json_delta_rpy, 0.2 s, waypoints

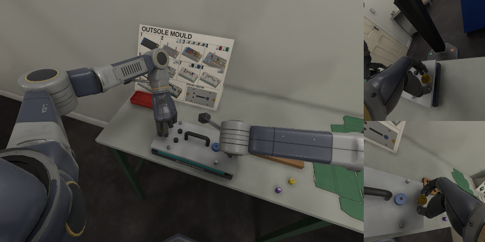R 461 -35 79, 0 0 -100, 92 -38 0, 38, tips 15 20 124, 24 73 126, 6 73 125, -10 40 65, -22 40 57. L 461 235 79, 0 0 -100, 84 54 0, 38, tips 15 -20 124, 24 -73 125, 6 -74 125, -10 -41 66, -21 -39 59. Base. Camera 107 27 605, 60 22 -77, 34 -94 0

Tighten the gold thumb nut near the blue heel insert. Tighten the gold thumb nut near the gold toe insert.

{"right": {"position": {"x": 0.3, "y": 0.5, "z": -0.6}, "rotation": {"roll": 0.0, "pitch": 0.1, "yaw": 21.0}, "thumb": {"thumb_x": 0.0, "thumb_y": 1.0, "thumb_z": 0.0}, "index": {"index_x": -0.1, "index_y": -0.6, "index_z": 0.2}, "middle": {"middle_x": 0.0, "middle_y": 0.1, "middle_z": 0.0}, "ring": {"ring_x": 0.0, "ring_y": -0.1, "ring_z": -0.3}, "little": {"little_x": 1.1, "little_y": -0.2, "little_z": 1.4}}, "left": {"position": {"x": -0.4, "y": 0.2, "z": -0.9}, "rotation": {"roll": 0.1, "pitch": -0.4, "yaw": 21.0}, "thumb": {"thumb_x": -0.1, "thumb_y": 0.6, "thumb_z": 0.0}, "index": {"index_x": 0.0, "index_y": -0.1, "index_z": 0.0}, "middle": {"middle_x": 0.0, "middle_y": -0.4, "middle_z": 0.0}, "ring": {"ring_x": 0.0, "ring_y": 1.0, "ring_z": 0.5}, "little": {"little_x": -0.5, "little_y": -0.2, "little_z": -0.6}}}
